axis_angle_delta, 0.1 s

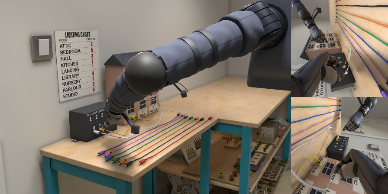R 641 -23 898, 82 3 -57, -5 100 -1, 0, tips 16 40 125, 18 46 124, 7 45 63, -10 43 56, -22 42 51. L 587 236 855, 77 2 -64, -8 99 -7, 4, tips 15 -33 124, 16 -61 125, 7 -44 74, -10 -41 66, -21 -39 59. Base. Camera -183 1057 1199, 57 -79 -21, -81 -58 -1

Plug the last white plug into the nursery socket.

right position: 0.9 0.0 0.1; rotation: 0.04 -0.87 -0.48 0.2; thumb: 0.1 1.2 -0.4; index: 0.1 -0.9 -0.3; middle: 0.0 0.0 0.1; ring: 0.0 -0.1 0.0; little: 0.0 0.0 0.0
left position: 0.1 0.0 -0.1; rotation: -0.22 0.98 -0.01 0.1; gripper: 0.5; thumb: 0.0 0.1 0.0; index: -0.1 0.0 0.0; middle: 0.0 0.0 0.0; ring: 0.0 0.0 0.0; little: 0.0 0.0 0.0
base: 0.0 0.0 0.0
